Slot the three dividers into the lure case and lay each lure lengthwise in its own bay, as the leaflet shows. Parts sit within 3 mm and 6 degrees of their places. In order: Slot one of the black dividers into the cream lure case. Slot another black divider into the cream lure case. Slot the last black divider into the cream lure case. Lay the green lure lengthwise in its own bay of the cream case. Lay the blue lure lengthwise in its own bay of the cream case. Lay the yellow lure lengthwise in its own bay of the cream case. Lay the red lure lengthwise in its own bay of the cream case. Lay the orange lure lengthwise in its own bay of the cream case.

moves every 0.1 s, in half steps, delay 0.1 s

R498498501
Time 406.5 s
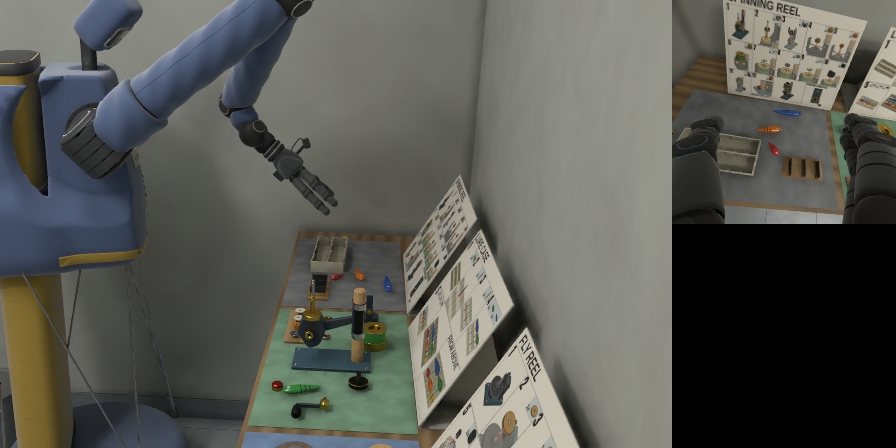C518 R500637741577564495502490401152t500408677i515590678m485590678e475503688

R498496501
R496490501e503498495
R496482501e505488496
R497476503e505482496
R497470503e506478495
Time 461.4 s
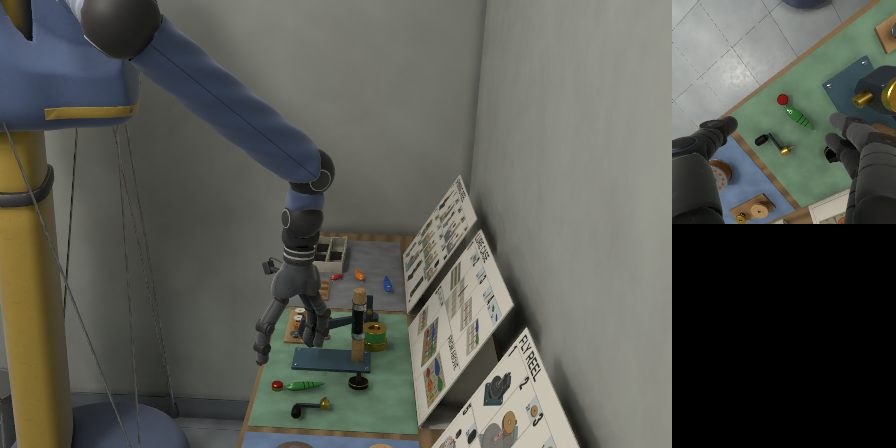C518 R487670591493600497559507580117t500427677i515567678m485567678e422512552

R510504505506426495500t500508500i500489500m500489500e507496502
R508506506503426495500t500508500i500489500m500489500
R511512506503424495500t500509500i500489499m500489499
R507522505505428496500t500509500i500488494m500488494
R505540503502446496500t500509500i500488489m500488489
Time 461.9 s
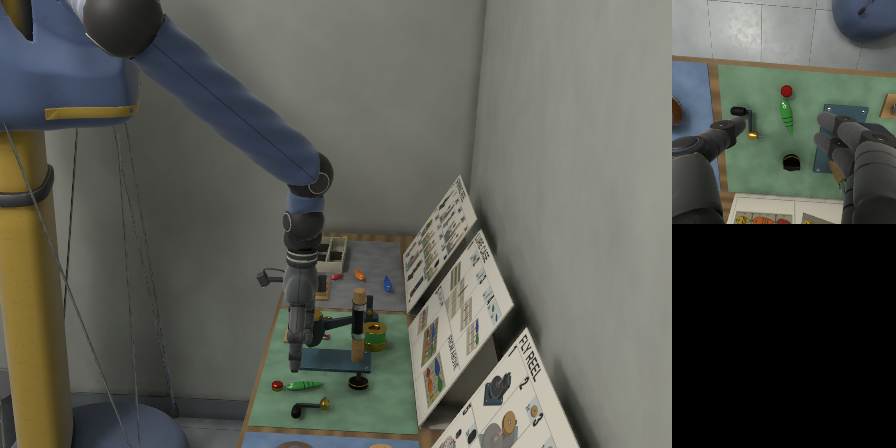C518 R491672592498600499494501600090t500438677i515551678m485551678e423512552

R503552503500466497500t500509499i500487483m500487483
R500548503500482497500t500509498i500489487m500489487
R498532501t500511491i500491493m500491493
R497514500t500512486i500497498m500497498
Rt500512484i500497499m500497499
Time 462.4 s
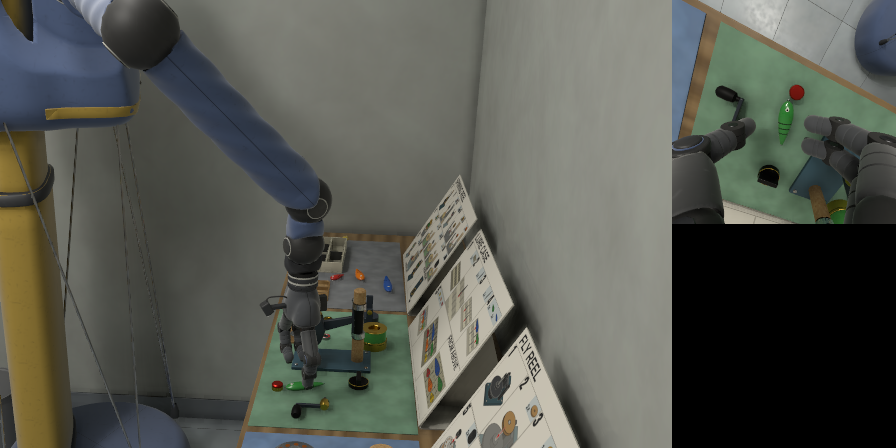C518 R493684592500600500465500594053t500456672i515531661m485531661e428516555

Rt500511490
Rt500507498i500499500
Rt500501505i500495499m500495499
Rt500494504i500499500m500499500
Rt500500497
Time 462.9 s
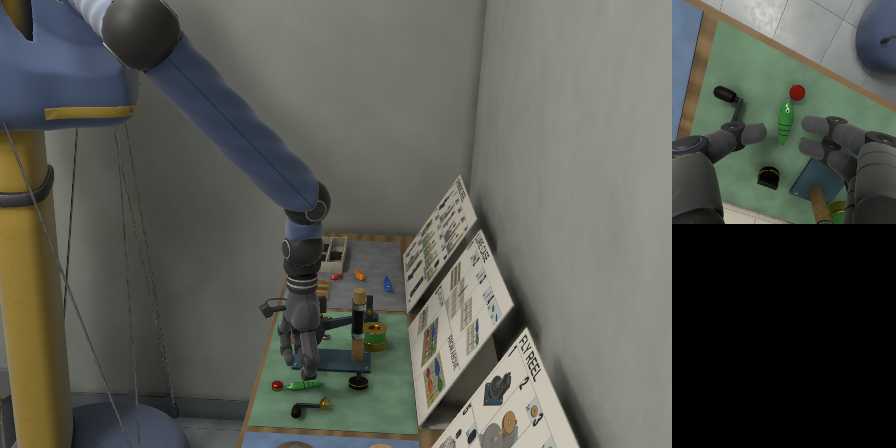C518 R492684592500600500465500594038t500467663i515528660m485527659e428516555

hold
Rt500504496
Rt500503499
R496500501t500505500i500496500m500496500
R494514502500506500500t500506500
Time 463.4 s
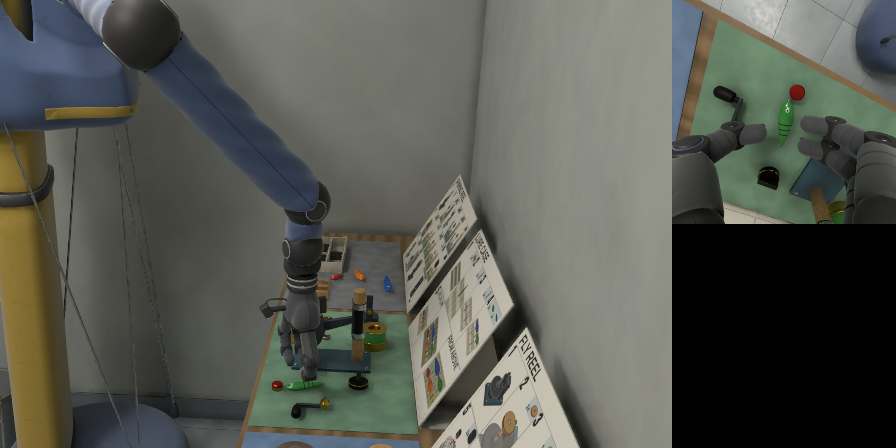C518 R492685592500600500465500594036t500469659i515528660m485527660e428516555

R491530502501512502500i500495500m500496500
R494538502500512500500t500504500
R494538500500508500500t500500499i500499500
R496534501t500505497i500495498m500495498
R496524501t500500499i500499500m500499500
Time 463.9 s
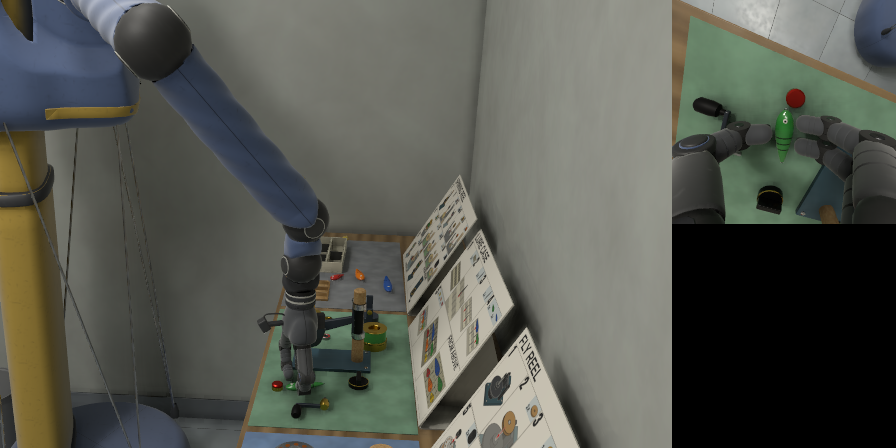C518 R491694593499600500473500596026t500474658i515523660m485524660e432520558

R497510503t500505498i500495498m500496498
R498500501t500499502i500502502m500502502
R498500501m500502502
Ri500504502m500503502
R498498501t500498502m500503502
R498490501t500497502i500504502
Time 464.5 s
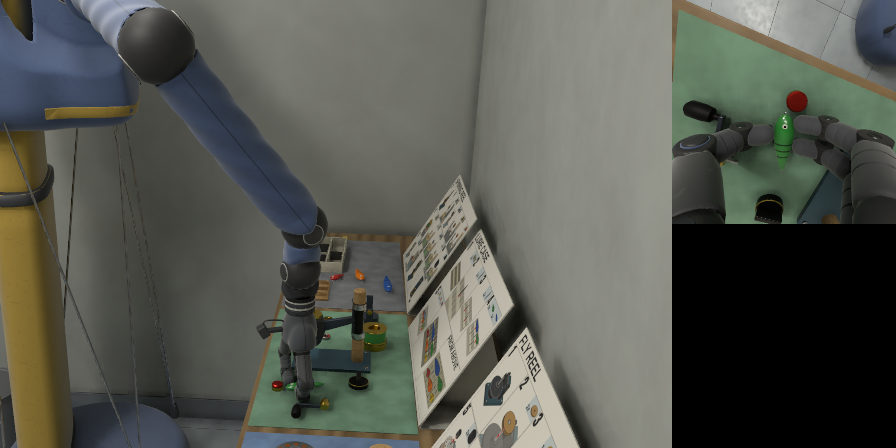C518 R491696593500600500473500596021t500477657i515521659m485521659e433522559

R498482501t500497502i500504502m500503502
R498484501t500499501i500501501
Rt500500499i500499500m500500499
Rt500501499i500499499m500499499
Ri500499499
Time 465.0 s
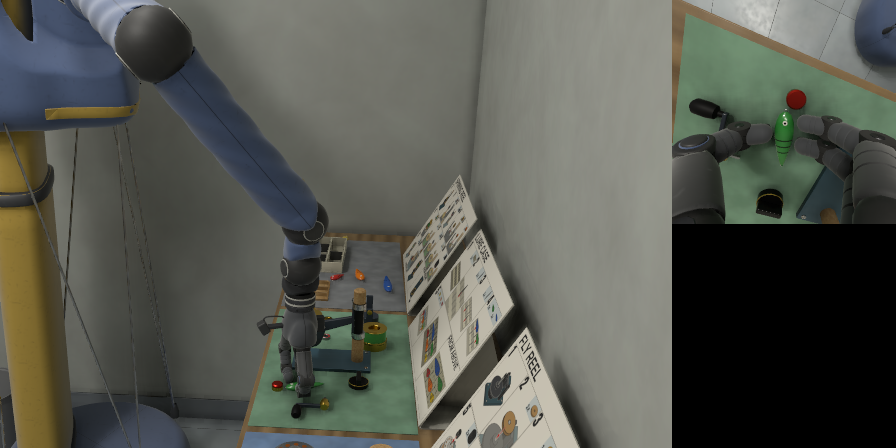C518 R491694593500600500473500596026t500475659i515523661m485523660e432521558

Rt500504500i500495499m500496500
Rt500505500i500495500m500495500
Ri500495500m500495500
Rt500503500i500495500m500495500
Rt500503500i500495500m500495500
Rt500499500i500495500m500495500
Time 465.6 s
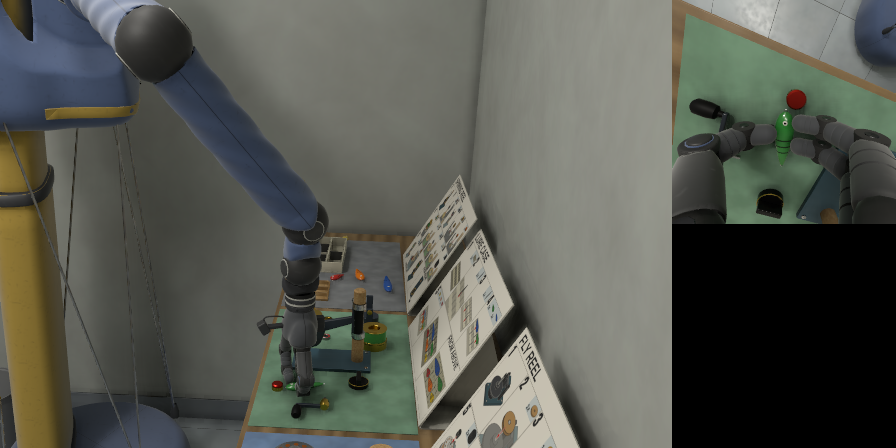C518 R491694593499600500473500596015t500480659i515518660m485518660e432521558

Rt500500499i500499499m500499499
Rt500502498i500498498m500498498
Rt500505497i500498498m500498498
hold
R497496503t500506497i500496498m500496498
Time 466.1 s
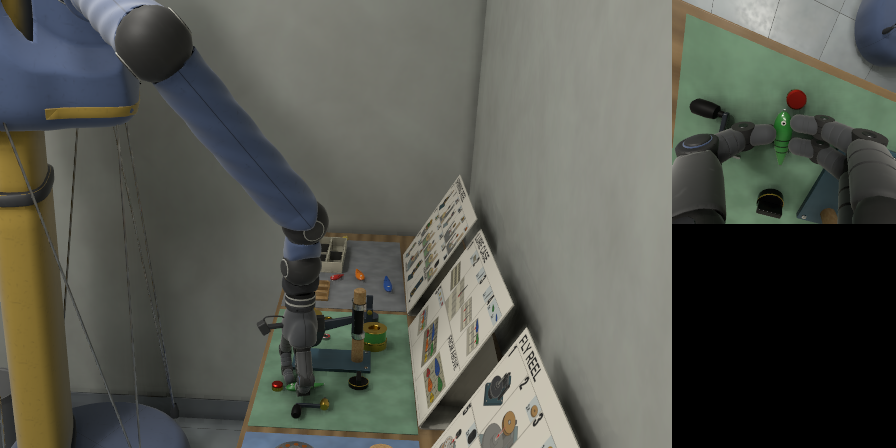C518 R491694592499600500473500596015t500479658i515517660m485517660e432521558

Rt500506498
R498494501
R498486501
R498474501
R497462500
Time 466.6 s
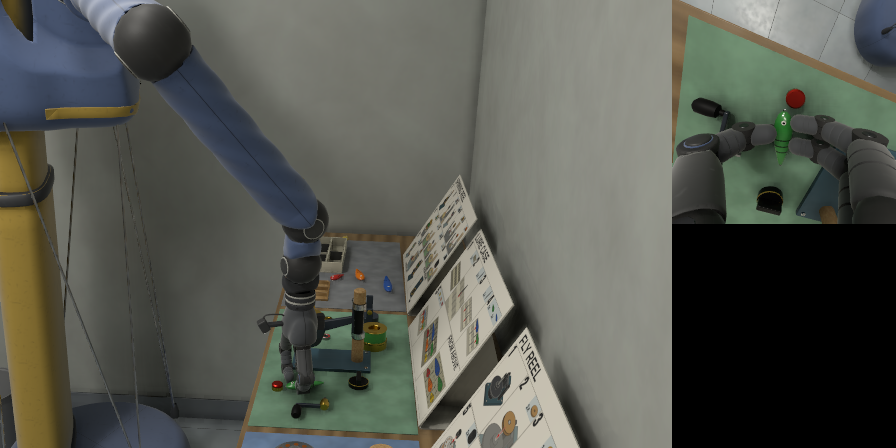C518 R491692593500600500473500596015t500480659i515517660m485517660e432521558

R496456501
R497462503
R498474501
R500486503
hold
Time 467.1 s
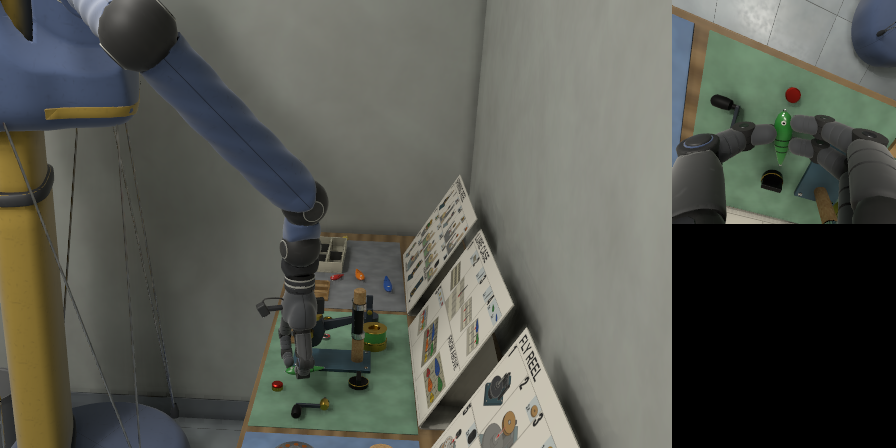C518 R491684593500600500473500596015t500480659i515517660m485517660e427517555

hold
hold
R484484512495498491500
R467472526488496484500
R443456544483492475500
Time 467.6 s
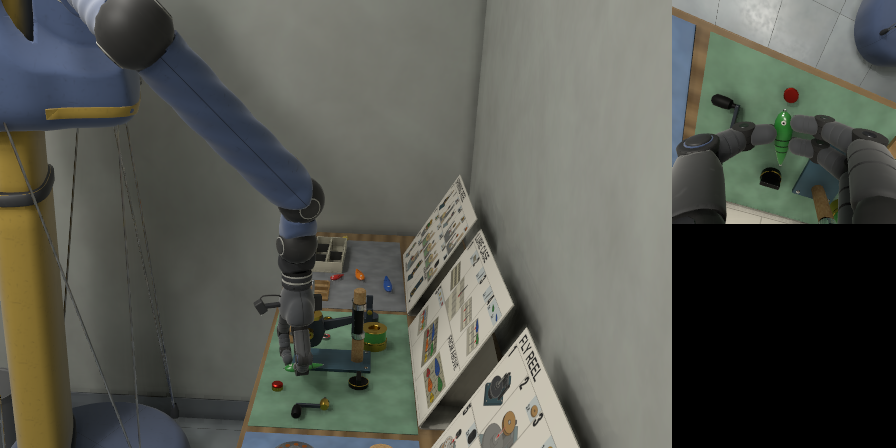C518 R489683594503600498472503596015t500480659i515517660m485517660e425516554

R425448560478490469500
R407454573479488473500
R398466587486484483500
R411482602492480494500e514510504
R430494614497478500500e544522520
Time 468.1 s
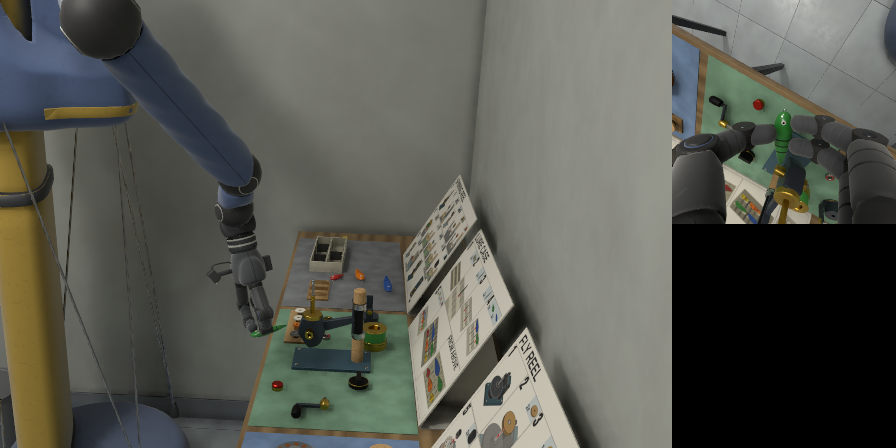C518 R466672615525596484462525589015t500480659i515517660m485517660e417513550

R467498627500474503500
R492500634501472504500
R515500638501470504500
R526498636501470504500e599548565
R532498634503470503500e600540575
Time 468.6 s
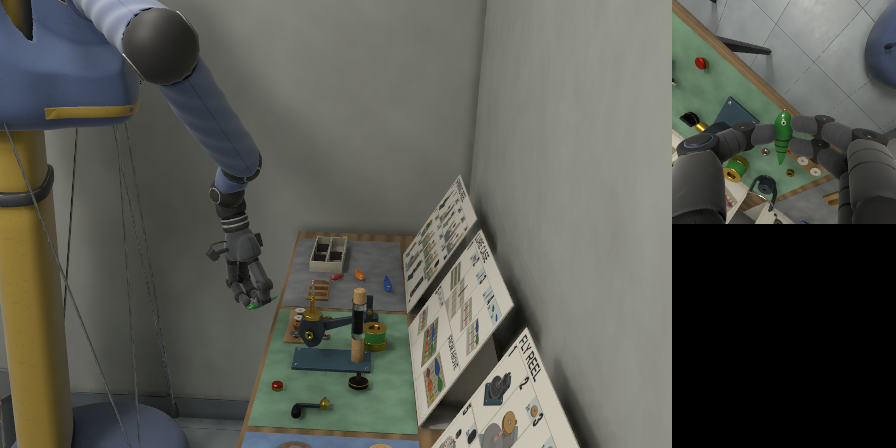C518 R466672650526596491439523576015t500480659i515517660m485517660e440525564

R536496633501472502500e597538577
R541496632503472500500e589534584
R542498630503472500500e585530588
R544498629502470499500e580526589
R545498631502470499500e576524593
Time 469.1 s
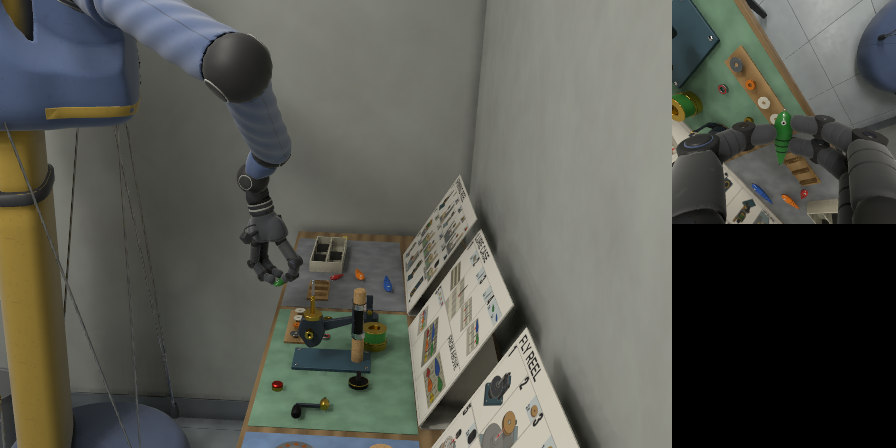C518 R477672685527596500421522557015t500480659i515517660m485517660e466534588

R546496632502472499500
R546498632500472497500
R545500628499472498500e563516602
R546500629498472501500e559512608
R548500631498472501500e553510610
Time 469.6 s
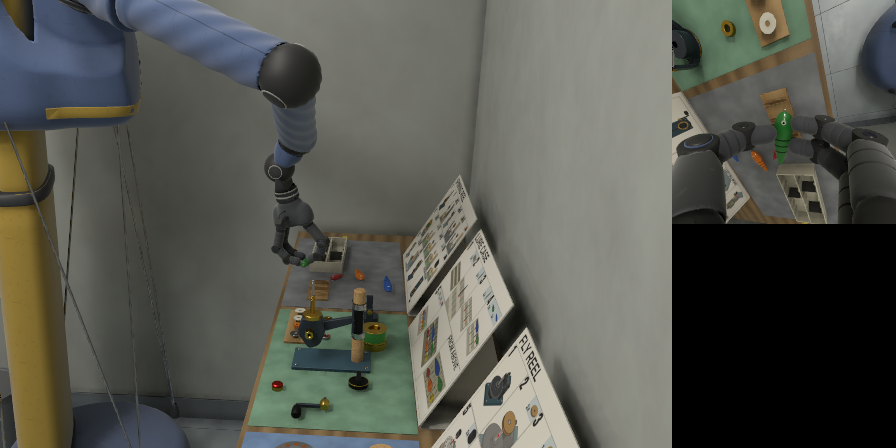C518 R491673720526596506409523535015t500480659i515517660m485517660e485540617

R546506629497472503500e549510617
R547510626492472507500e547508626
R546514622489474512500e539512636
R537524600482480521500e529524639
R528534574474486531500e520528647
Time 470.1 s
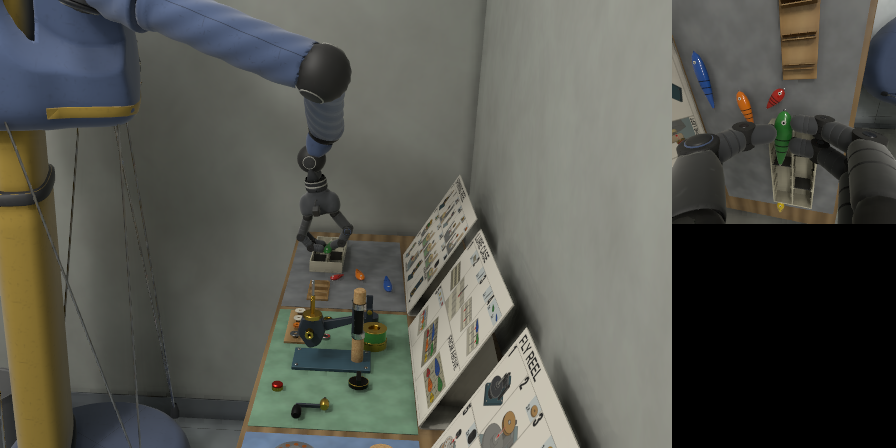C518 R502676749517598505402517512015t500480659i515517660m485517660e496542644

R518534551474490531500
R512522535479494524500
R503512516486498515500
R500502506
hold
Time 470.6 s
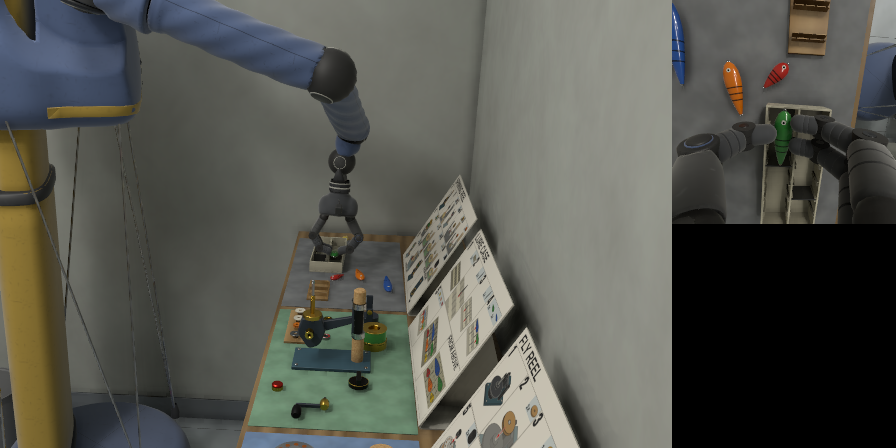C518 R506683759495599487400496504015t500480659i515517660m485517660e499547675

hold
hold
Rt500506496i500496499m500497499
hold
hold
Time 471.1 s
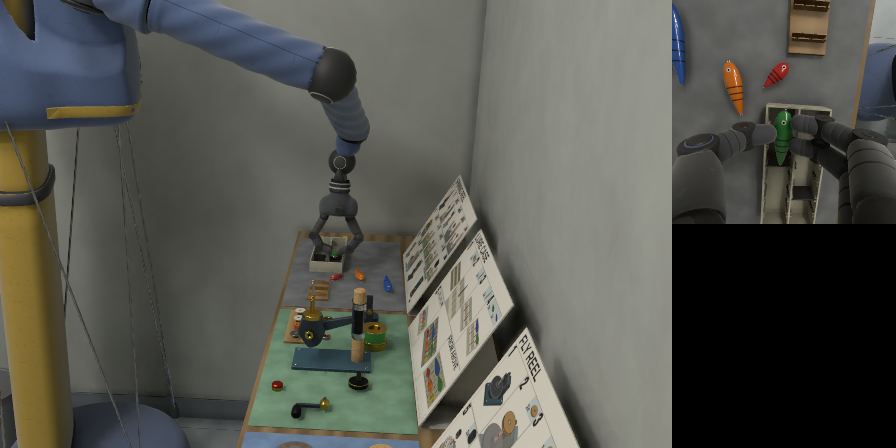C518 R506683759496599487400496504015t500480659i515517661m485517661e499547676

R497498500
R498506504
R498512507
R497514505
R497510503
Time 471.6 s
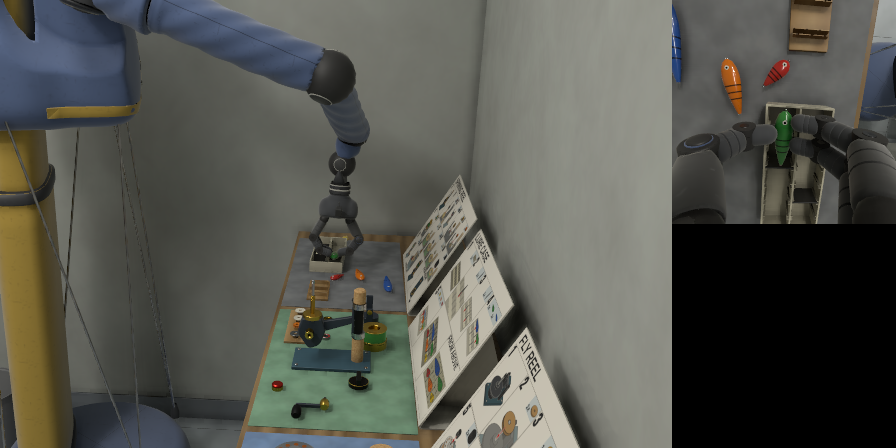C518 R506686760496599487400496504015t500480658i515517661m485518661e498548677

hold
R498500501
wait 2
Rt500504498i500496498
Rt500501499i500499499m500499499
Rt500499500i500501500m500501500
Rt500498500i500503500m500503500
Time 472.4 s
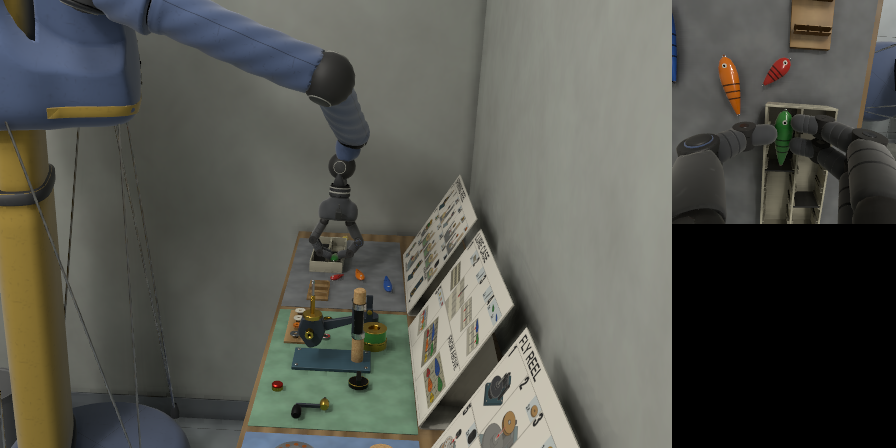C518 R506687760496599487400496504015t500480658i515517661m485518661e498549677

Rt500496500i500504500m500504500
Rt500491500i500510500m500509500
Rt500491500i500510499m500509499
Rt500494500i500507499
Rm500506499
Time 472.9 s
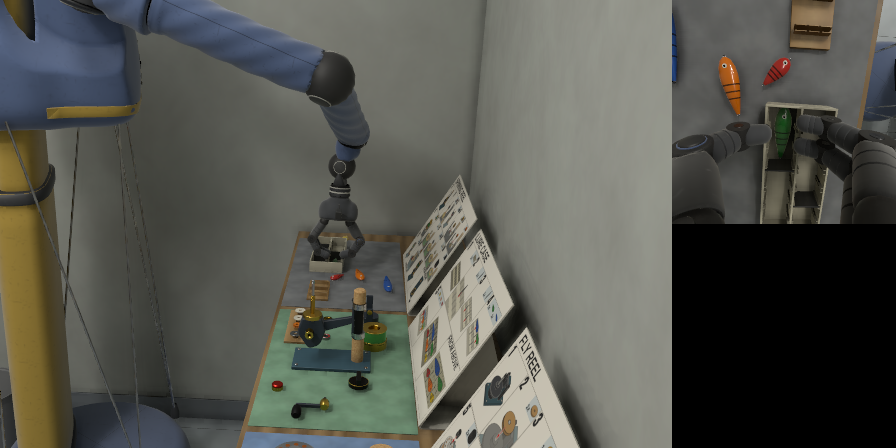C518 R506687760496599487400496504033t500471658i515527661m485526660e498549677

Rm500502500
hold
hold
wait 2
R496480501t500493502i500508503m500508503
R496462501t500490509i500517516m500516516
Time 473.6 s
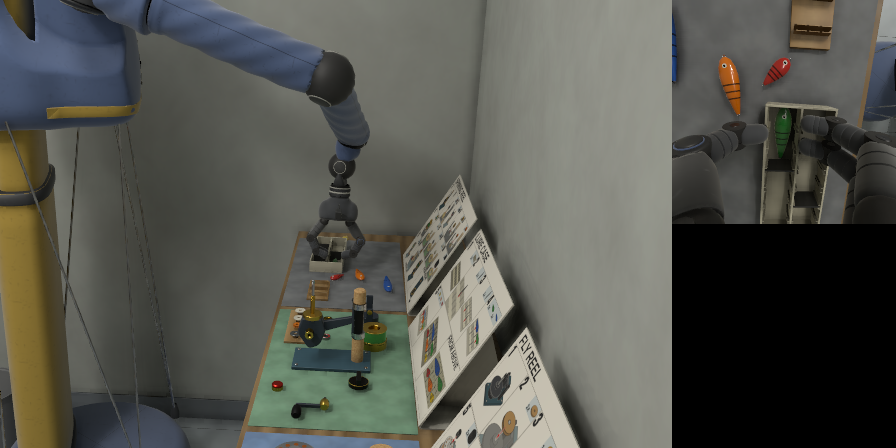C518 R506687760496599487400496504037t500470658i515529660m485529660e498548677

R489448502501500502500t500479517i500522517m500522517
R476446503503500503500t500473515i500526513m500526513e512460487
R463462503505500503500t500470509i500526505m500526505e514456488
R453482504507502505500t500471503i500527501m500523501e507476483
R447496504508502506500t500473500i500525500m500527500
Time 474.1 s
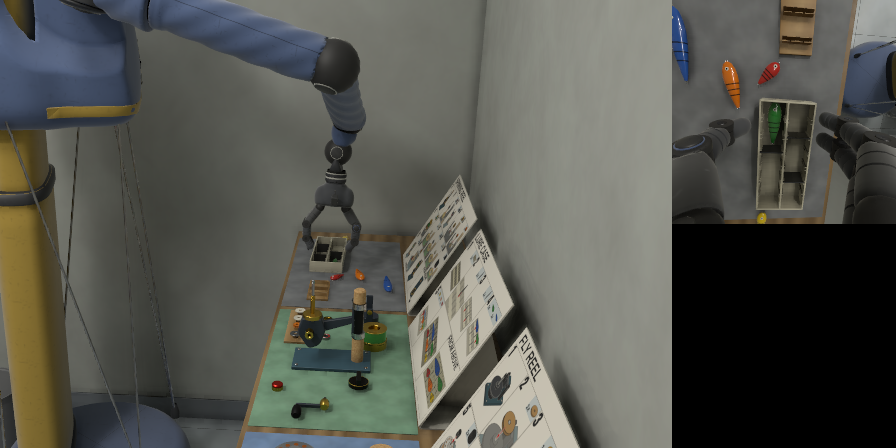C518 R502676760495599490400495504098t500440677i515560678m485560678e501540673

R450500504508502506500t500482501i500521500m500523500
R450500504508502506500t500490501i500514500
R450500504508502506500t500494500
R456498504510500505500t500495499i500502500
R464498505507500505500
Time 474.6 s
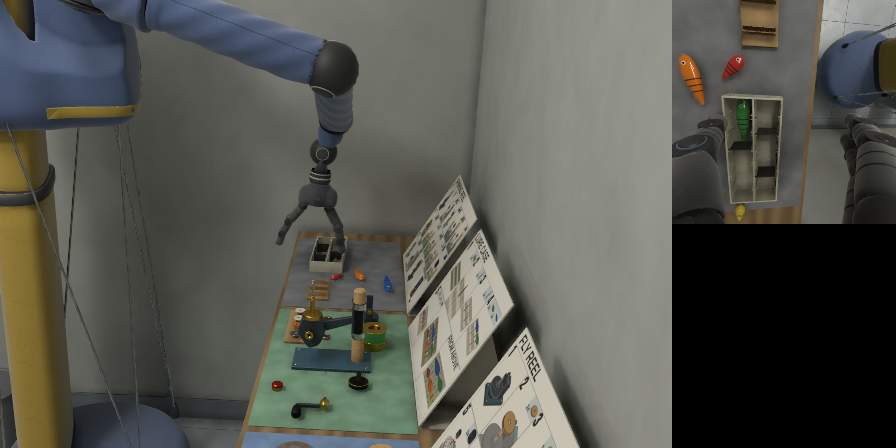C518 R488676761490599497401490506152t500411678i515590678m485591678e500543667

R480498501
R491498502501500502500
hold
hold
hold
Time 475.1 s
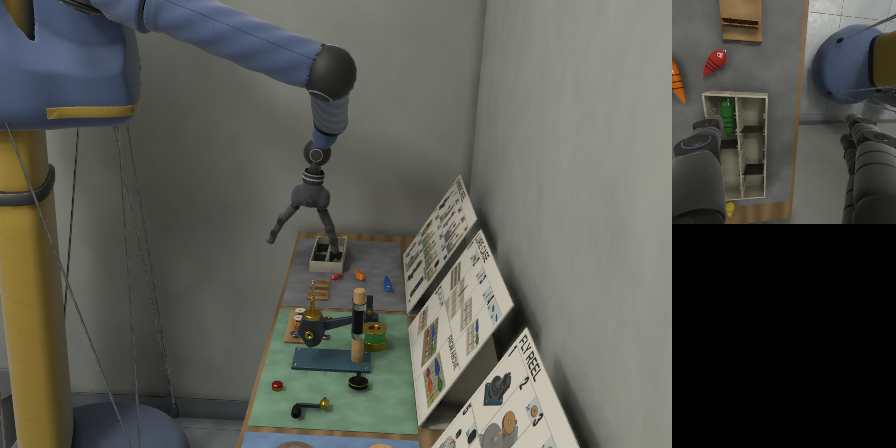C518 R484676762488599501401488505152t500407677i515591678m485591678e499544664

hold
hold
R496512501
R493526501
R493532501
R497528503
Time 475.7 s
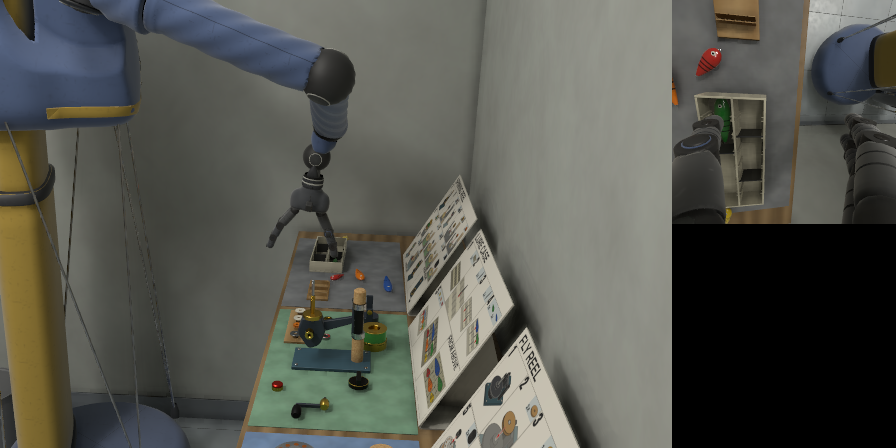C518 R483680762488599501401488505152t500407677i515591678m485591678e498546664

R497522503
R496514501e500504506
Rt500501500e500500503
Rt500502500
R498504501
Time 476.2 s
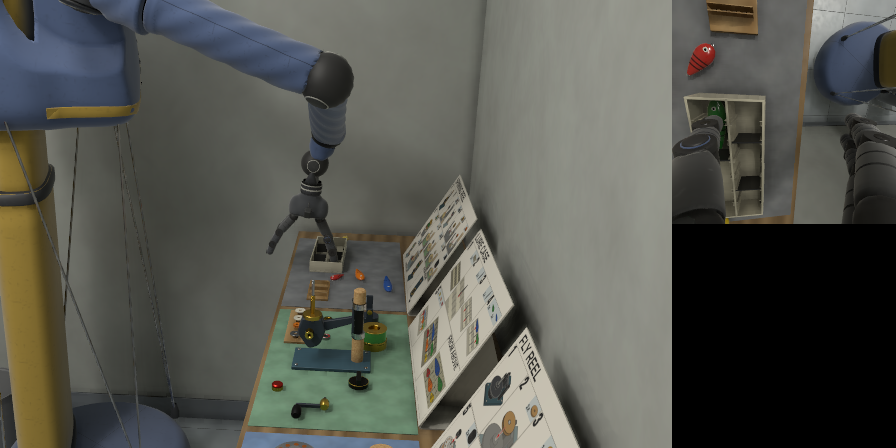C518 R483684762489599501401489505152t500407676i515591678m485591678e497548666

R500502503
R500500506t500502501
Rt500502501
R497502503
R497500503t500503501
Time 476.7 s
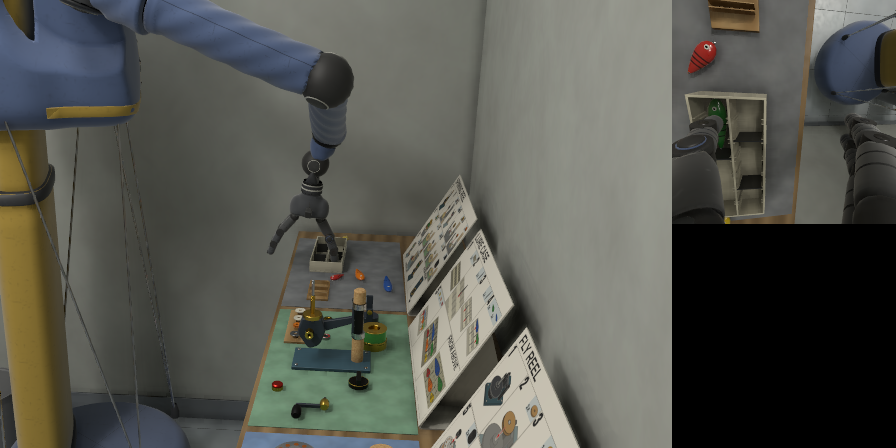C518 R483684763489599501401489506152t500407676i515591678m485591678e498549666

R497496503
R496490501
R497478500500500503500
R497466500
R498464501t500499500
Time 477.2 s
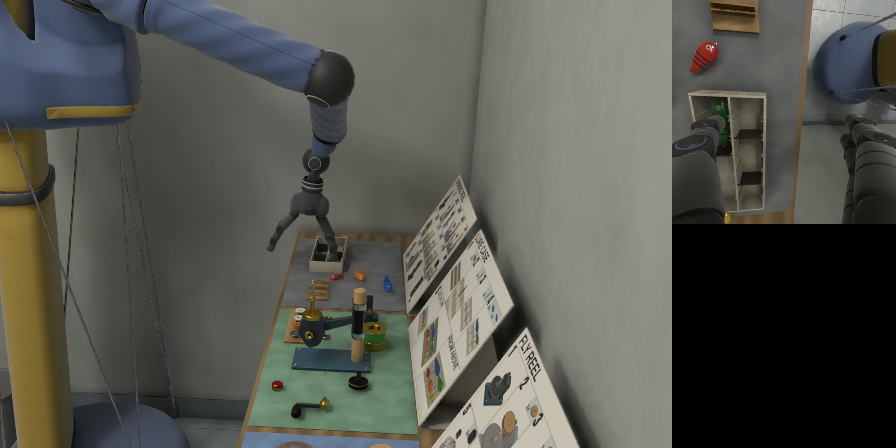C518 R483680763488599501401488505152t500410677i515591678m485591678e498547666

R498470501
R498482501
Rt500499500
hold
hold
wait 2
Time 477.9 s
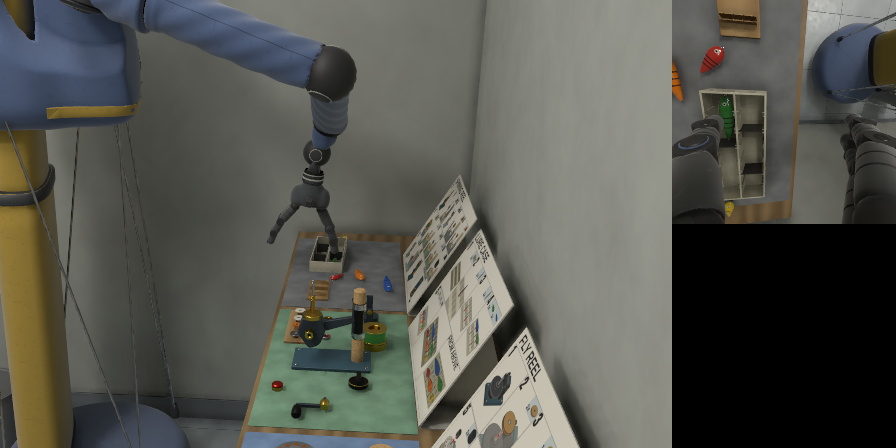C518 R483677763488599501401488506152t500408677i515591678m485591678e499545665

hold
R497510503
R495524504498502501500
R494530502
R497526503
R496520501
